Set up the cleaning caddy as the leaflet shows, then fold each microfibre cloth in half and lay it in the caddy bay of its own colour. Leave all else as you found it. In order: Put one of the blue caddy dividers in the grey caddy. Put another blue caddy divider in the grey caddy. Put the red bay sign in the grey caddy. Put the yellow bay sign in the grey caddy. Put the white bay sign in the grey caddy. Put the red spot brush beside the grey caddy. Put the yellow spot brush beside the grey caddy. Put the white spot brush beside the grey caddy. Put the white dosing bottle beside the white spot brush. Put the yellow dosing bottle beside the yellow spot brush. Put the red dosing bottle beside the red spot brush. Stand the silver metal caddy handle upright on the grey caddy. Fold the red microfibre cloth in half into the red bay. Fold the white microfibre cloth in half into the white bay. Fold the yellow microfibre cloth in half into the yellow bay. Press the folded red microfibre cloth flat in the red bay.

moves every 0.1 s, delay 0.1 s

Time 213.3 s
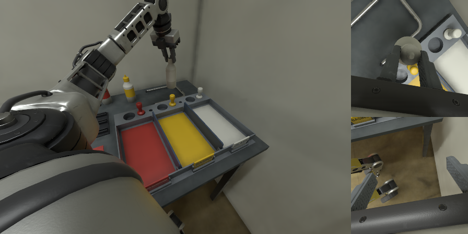C542 R587554268475584549589500546110e615537176 L494551405518593532588499452028e441537342 E542542

L542508492500509500500
L540512491500508500500e521502503
L533518490500507500500e513505501
L524521489500505499500
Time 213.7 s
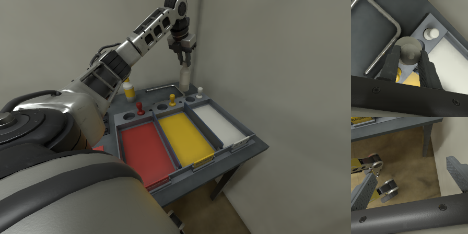C542 R587553268475584549589500546110e615537176 L512555402522593530581500441028e452538344 E542542

L514519490500503499500
L506514494
L501507497
hold
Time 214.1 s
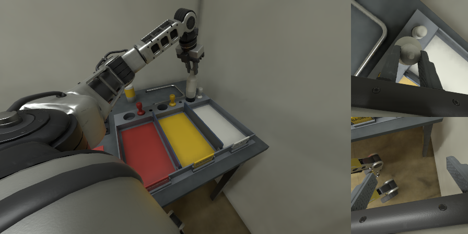C542 R587554268475584549589500546110e615537176 L520563398524592529578500437028e453542344 E542542

hold
hold
L500501500
L499503499
L499505498
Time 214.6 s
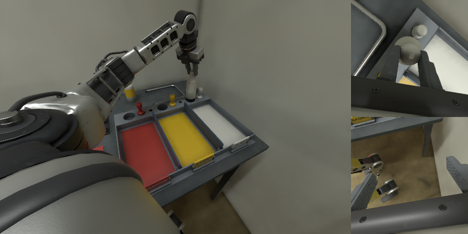C542 R587554268475584549589500546110e615537176 L520564398524593529578500437028e452542344 E542542

L499505499
L500504500
L501503500
L501502499
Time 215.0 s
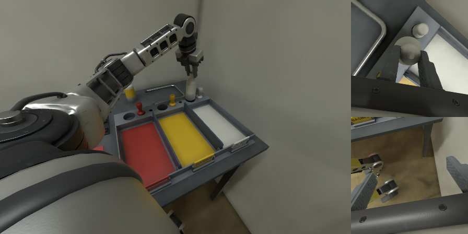C542 R587554268475584549589500546110e615537176 L519566398524593529578500437028e451543344 E542542

hold
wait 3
L500501500
L501502500
L501503499
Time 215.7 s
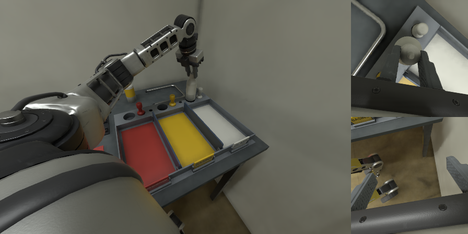C542 R587554268475584549589500546110e615537176 L519567397524592529578500437028e451544344 E542542

L501503499
L500503499
L500504500
L500505500
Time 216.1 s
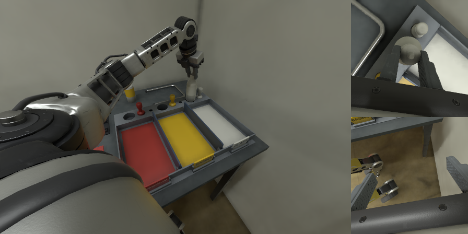C542 R587554268475584549589500546110e615537176 L520568397524593529578500437028e451544344 E542542

L499505501
L499505501
L500505500
L500506500
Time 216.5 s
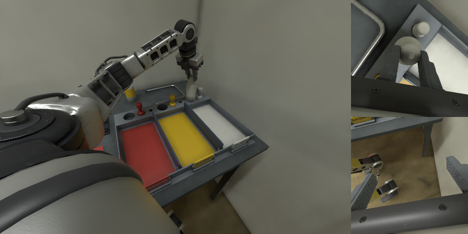C542 R587554268475584549589500546110e615537176 L520570397524593529578500437028e451545343 E542542

L499506500
L499506500
L499505500
L500504500
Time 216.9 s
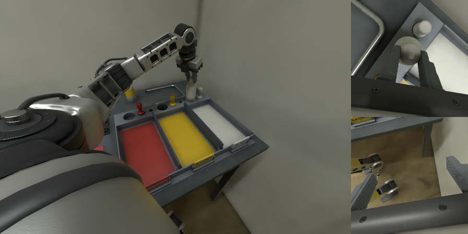C542 R587554268475584549589500546110e615537176 L519573397524593529578500437028e450546343 E542542

L500503500
L500504500
L500504500
L500503500
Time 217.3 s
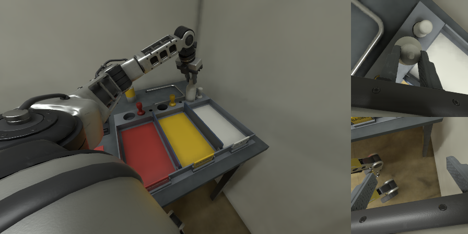C542 R587554268475584549589500546110e615537176 L519574397524592529578500437028e450547343 E542542

L500503499
L500504499
L500500500
hold
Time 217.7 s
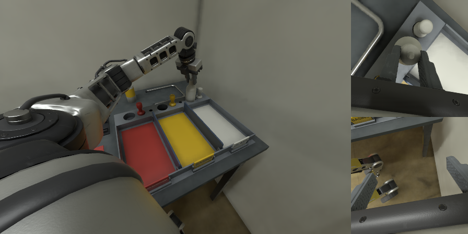C542 R587554268475584549589500546110e615537177 L519575397524592530578500437028e449547343 E542542

hold
hold
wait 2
L501500500500500500514
hold
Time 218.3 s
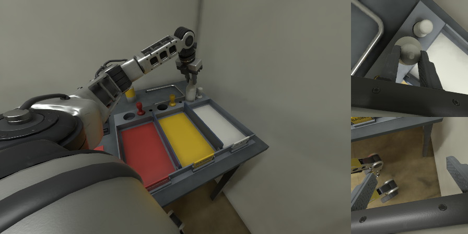C542 R587554268475584549589500546110e615537176 L519575397524592530578500437028e449547343 E542542

L501500500499500500500
L500500500
L500500500500500500513
L500499499
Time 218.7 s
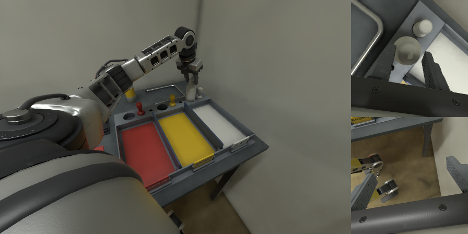C542 R587554268475584549589500546110e615537176 L520575397524593529578499437042e450547343 E542542

L499498499
L498491498
L496482497500500500506
L492473496
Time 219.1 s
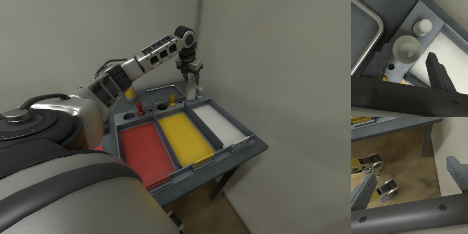C542 R587554268475584549589500546110e615537176 L519574397524593529578500437055e450547343 E542542

L488469496500499500500
L490479497
L495492499
L499499500
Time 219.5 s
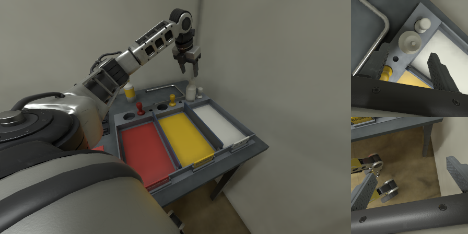C542 R587554268475584549589500546110e615537177 L515562395524593529578500438061e448543343 E542542

hold
L499500500
L486497501500495500500
L469494503500490500504
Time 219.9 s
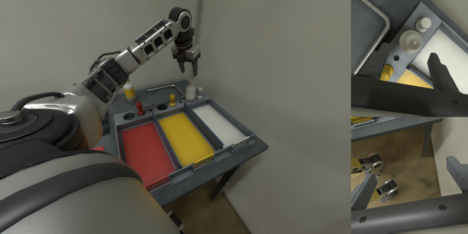C542 R587554268475584549589500546110e615537176 L514562395524593529579500438061e448543343 E542542

L459494505500488500500
L456497506499488500500
L454499507499488501497
L450500508500487501500
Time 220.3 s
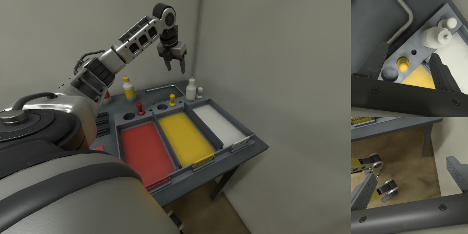C542 R587554268475584549589500546110e615537176 L497560397518593533588499453065e437542341 E542542

L450501507500487500500
L452502506500487500500
L454503506500488501500
L453502507500488500500
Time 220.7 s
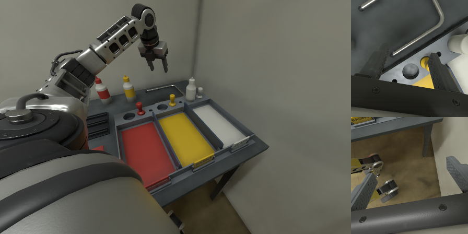C542 R587554268475584549589500546110e615537176 L476560400511593536596500471062e425541336 E542542

L452503505500488500500
L453505502500487500504
L454506501500488500500
L454507500500488500500
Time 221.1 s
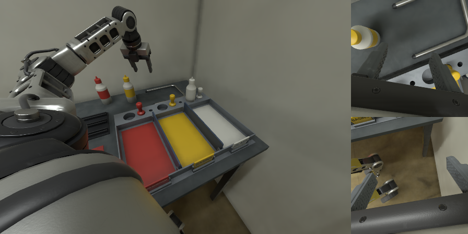C542 R587554268475584549589500546110e615537176 L458562401505593537599500487066e414538329 E542542

L454508500500488501497
L455508499500488501500
L464506499500490500500
L475504499500494500500
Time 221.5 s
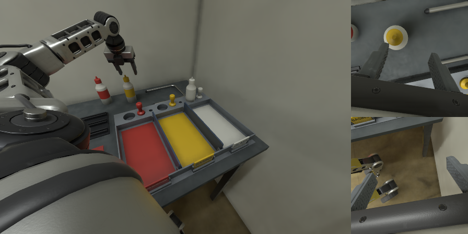C542 R587554268475584549589500546110e615537176 L436565401497593537600500507063e405533320 E542542

L488502500500497500500
L496501500
hold
L500500500
hold
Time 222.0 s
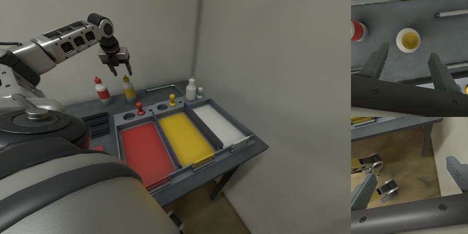C542 R587554268475584549589500546110e615537176 L432566401496593537599500511063e402531318 E542542

L499506504
L498513510
L498517512
L499517510
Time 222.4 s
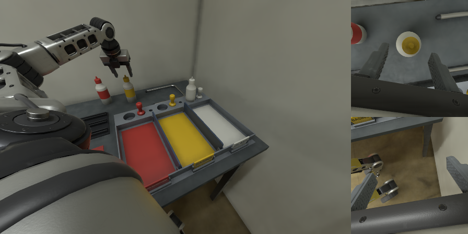C542 R587554268475584549589500546110e615537176 L431570404496593537599500511063e403532318 E542542

L499514507
L499510505500500500488
L500506503
L501504501
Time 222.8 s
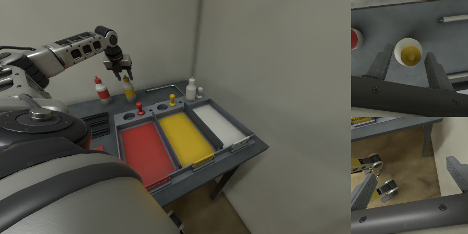C542 R587554268475584549589500546110e615537176 L430575406496593537599500511051e405533320 E542542

hold
hold
L500500500500500500477
L500501499
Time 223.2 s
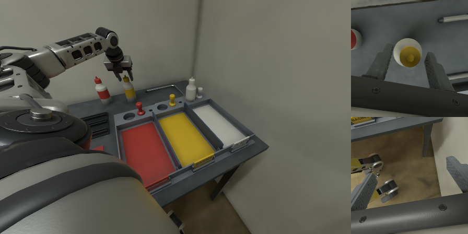C542 R587554268475584549589500546110e615537176 L431576407496593537599500511037e405534320 E542542

L500501499500500500490
L500501499500500500490
L500502500500500500490
hold
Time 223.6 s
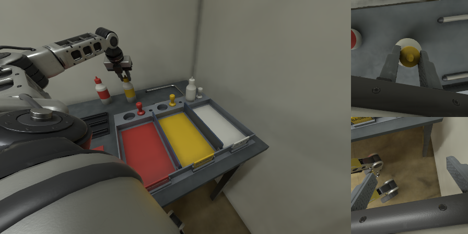C542 R587554268475584549589500546110e615537176 L431576406496593538599500511028e404533320 E542542

L500502500499500500500
hold
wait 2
L500494499
L501485497
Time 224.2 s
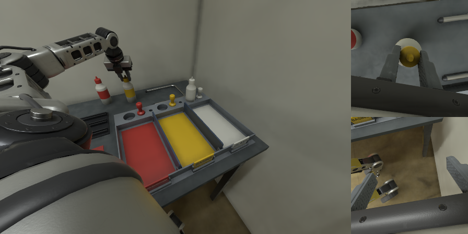C542 R587554268475584549589500546110e615537176 L431576406496593537599500511028e404533320 E542542

L507477496500502500500
L515476495500505500500
L524480494500508500500
L531484493500510500500
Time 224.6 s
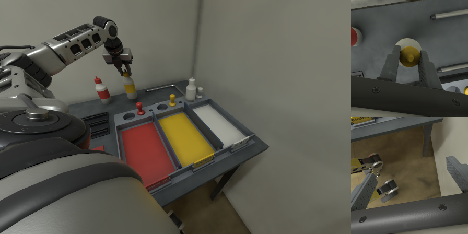C542 R587554268475584549589500546110e615537176 L435567404498593537600500506028e405534321 E542542

L535486491500511500500
L536486491500512500500
L535487491500512500500
L534488491500511499500
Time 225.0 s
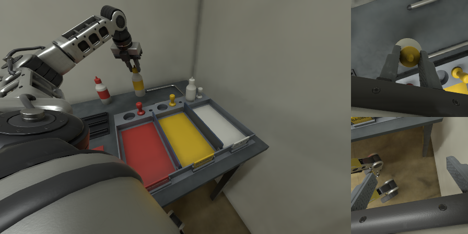C542 R587554268475584549589500546110e615537176 L450561401504593537599501489028e409536325 E542542

L533490489500511499500e509501508
L532492485500512500500e507499507
L530495481500513500500
L529497478500514500500
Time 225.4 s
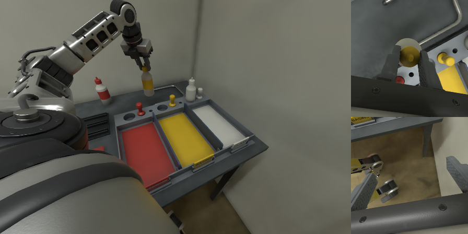C542 R587554268475584549589500546110e615537176 L464557395510593536596500472028e413538328 E542542

L528500475500514500500
L526503473500514500500
L522510474500511499500
L517515478499508499500
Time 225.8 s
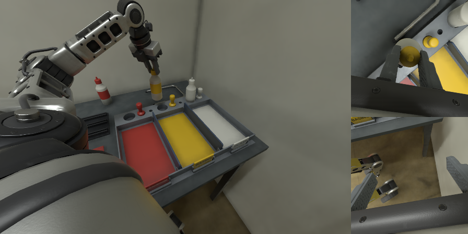C542 R587554268475584549589500546110e615537176 L476558385517593534588501453028e413538328 E542542

L511516485
L506513492
L502508496
hold
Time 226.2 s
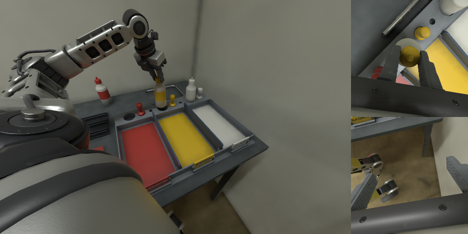C542 R587554268475584549589500546110e615537176 L480564379519593532586500449028e411538327 E542542

hold
hold
L502501501
L504502502
L504504502
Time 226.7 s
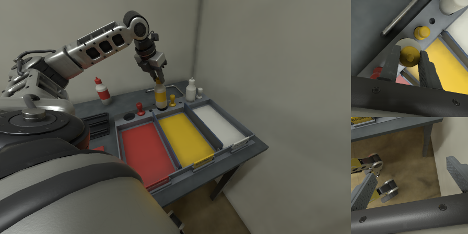C542 R587554268475584549589500546110e615537176 L480565379519593532586499449028e411538327 E542542

L501504501
L500504500
L500503500
L500502500
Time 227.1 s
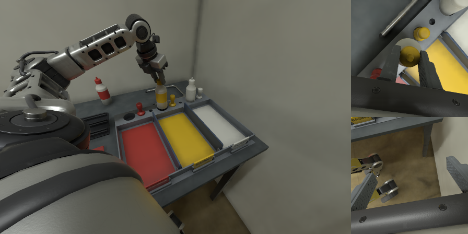C542 R587554268475584549589500546110e615537176 L481567379519593532586500449028e412538327 E542542

hold
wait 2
L500500500
L499501499
L499502499
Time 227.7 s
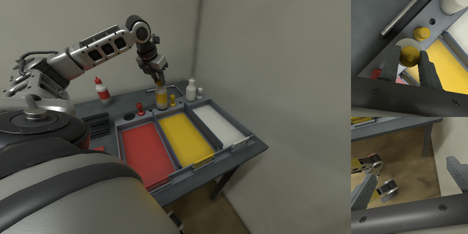C542 R587554268475584549589500546110e615537176 L481567379519593532586500449028e411538327 E542542

L500502500
L501503500
L501504500
L501504500
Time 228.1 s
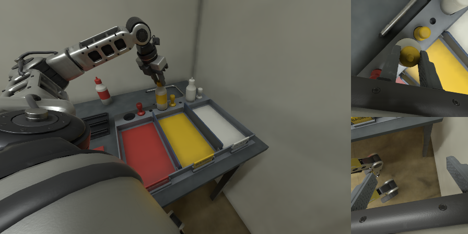C542 R587554268475584549589500546110e615537176 L481568379519593532586500449028e411538327 E542542

L500504500
L500505499
L500505499
L500505500
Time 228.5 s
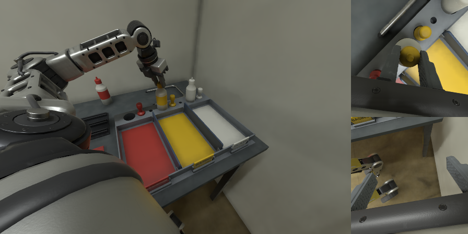C542 R587554268475584549589500546110e615537176 L481570379519593532586500449028e411538326 E542542

L500506500
L500506500
L501505500
L501504501
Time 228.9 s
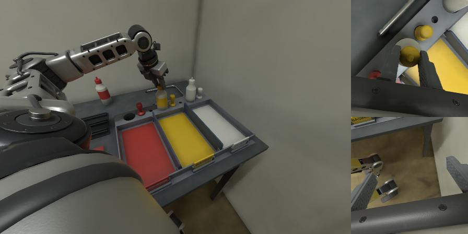C542 R587554268475584549589500546110e615537176 L481573379519593532586500449028e410538326 E542542

L500504501
L499504500
L499503499
L500503499
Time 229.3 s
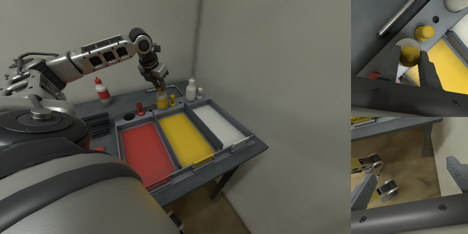C542 R587554268475584549589500546110e615537176 L481575379519593532586500449028e410538326 E542542

hold
L500502500
L499502500
L499503500
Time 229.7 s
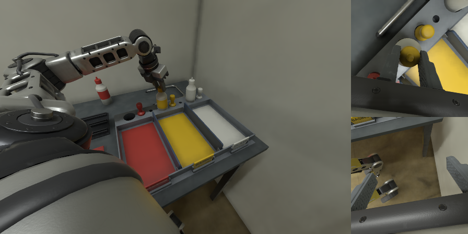C542 R587554268475584549589500546110e615537176 L481575379519593532586500449028e410538325 E542542

L500504500
L500500500500500500500
hold
hold
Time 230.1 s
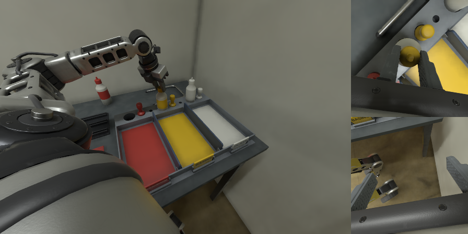C542 R587554268475584549589500546110e615537176 L481575379520593532586500449028e409538325 E542542

hold
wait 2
L500500500500500501514
hold
hold
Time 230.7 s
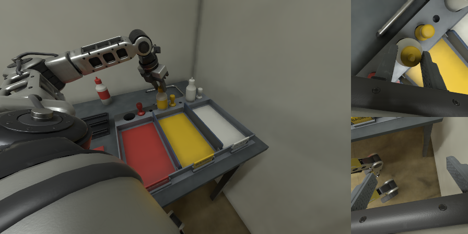C542 R587554268475584549589500546110e615537176 L481575379519593532586500449042e410538325 E542542

hold
L500500500500500500513
L500499500
L500497500
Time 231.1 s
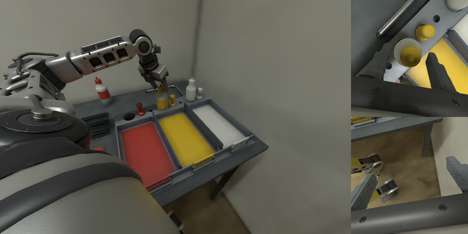C542 R587554268475584549589500546110e615537176 L481575379519593532586500449055e410538325 E542542

L499489500
L498481499500500500506
L494474498
L490472497500499500500
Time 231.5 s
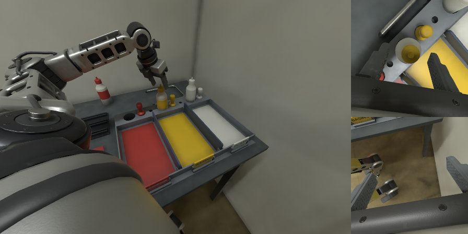C542 R587554268475584549589500546110e615537176 L480569379519593532586500449061e410538326 E542542

L492480498
hold
hold
hold
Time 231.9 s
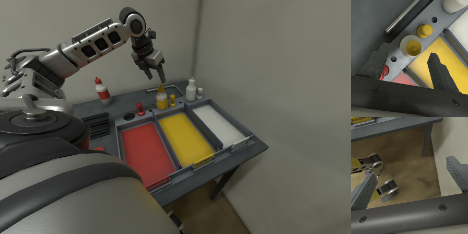C542 R587554268475584549589500546110e615537176 L478563378519593532586500450061e410537325 E542542

L482498503500495500500
L465496507500489500504
L455496509500487500500
L455498509499487500500
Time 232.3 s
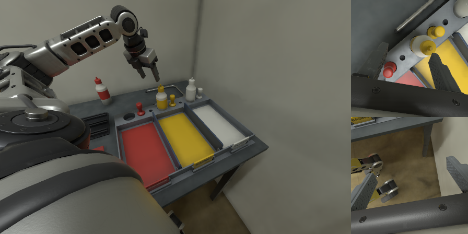C542 R587554268475584549589500546110e615537176 L468562380515593534591500459065e406534322 E542542

L454498510499487501500
L453499510500487501500
L453499510500487500500
L454500510500487500503
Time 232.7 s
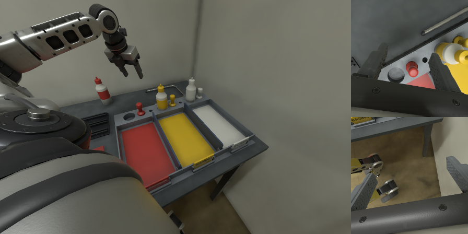C542 R587554268475584549589500546110e615537176 L448561384508593536597500477065e399527312 E542542

L455501510499487501500
L456503510499488501495e495497491
L456505511500488500500e496499493
L456506513500488500500
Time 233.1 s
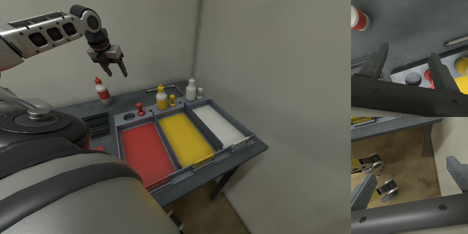C542 R587554268475584549589500546110e615537176 L429562388501594535600500495063e396524306 E542542

L456506512500488500500
L456507510500489500500
L455506509500488501500
L457505510499489501500
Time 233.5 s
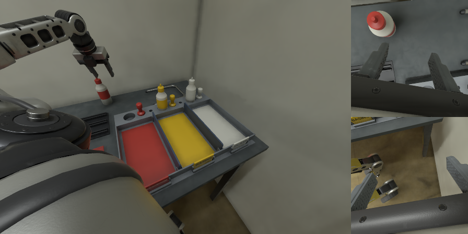C542 R587554268475584549589500546110e615537176 L412564392496594535599500511063e395524305 E542542

L467503508499492500500
L479502505500494500500
L490501502
hold
